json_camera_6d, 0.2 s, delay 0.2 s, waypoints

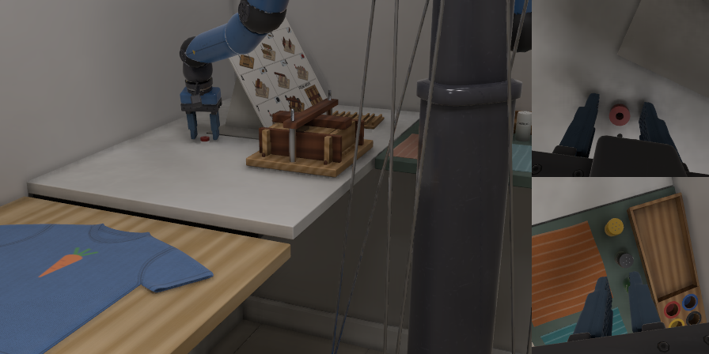R 481 -327 1805, -1 82 58, 53 -49 70, 22. L -158 -113 1894, 6 86 50, 98 5 -20, 48. Base. Camera 506, -1 -95 -32
{"right": {"position": [0.481, -0.327, 1.805], "rotation": [-0.850, -0.313, 0.424, 0.527, -0.487, 0.697], "gripper": 0.022}, "left": {"position": [-0.158, -0.113, 1.894], "rotation": [0.196, -0.503, 0.842, 0.979, 0.048, -0.200], "gripper": 0.048}, "base": [0.000, 0.000, 0.000]}

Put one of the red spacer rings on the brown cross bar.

{"right": {"position": [0.481, -0.327, 1.805], "rotation": [-0.850, -0.313, 0.424, 0.527, -0.487, 0.697], "gripper": 0.022}, "left": {"position": [-0.158, -0.113, 1.894], "rotation": [0.205, -0.502, 0.840, 0.977, 0.051, -0.208], "gripper": 0.008}, "base": [0.000, 0.000, 0.000]}
